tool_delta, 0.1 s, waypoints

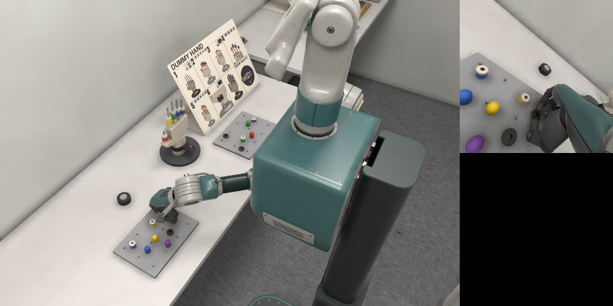R -205 1043 732, 0 100 -1, -82 0 57, 8, tips 18 30 106, 18 62 108, 6 44 68, -10 41 61, -21 40 55. Base. Camera 1809, 0 71 70, 100 0 0

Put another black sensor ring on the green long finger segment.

R499499493500500500497t500501499i500497499m500500500r500500500l500500499 B499500499
